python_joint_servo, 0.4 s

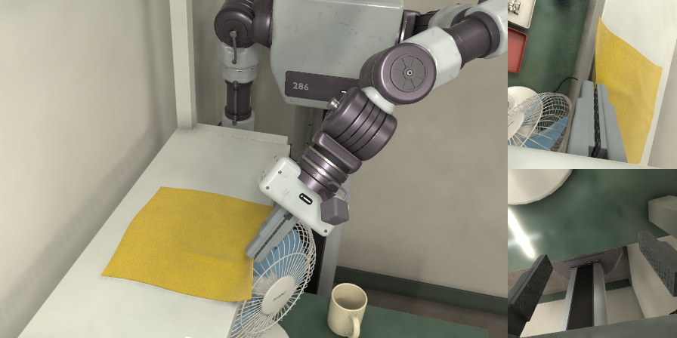R joints -11 3 -15 119 1 -108 14, 319 -147 78, 0 0 -100, 0 -100 0, 104. L joints 120 15 -124 90 -27 5 3, 664 -43 468, 47 -49 -73, 0 -83 56, 2. Torso joints 857. Camera 1099 50 919, -81 -17 -57, -23 97 4
right.servo_j([-0.187, 0.057, -0.258, 2.079, 0.019, -1.883, 0.246])
right.gripper.move(0.104)
left.servo_j([2.094, 0.257, -2.165, 1.565, -0.467, 0.086, 0.056])
left.gripper.move(0.002)
torso.move(0.857)

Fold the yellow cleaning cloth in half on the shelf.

left.servo_j([2.185, 0.037, -2.208, 1.420, -0.694, 0.222, 0.039])
left.gripper.move(0.000)
